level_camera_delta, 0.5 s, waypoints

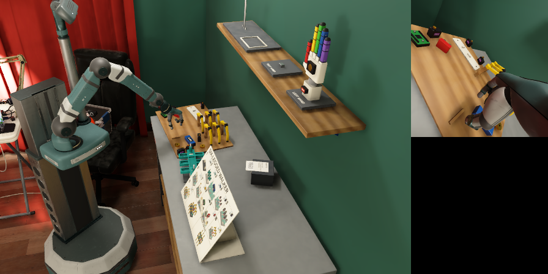R -165 1163 1749, 7 99 -8, 80 0 60, 30, tips 15 15 125, 15 77 125, 6 44 75. Base. Camera 1258, 0 58 81, 100 0 0

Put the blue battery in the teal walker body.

R577520446503521503500t500501499i500500500m500500500 B500500500
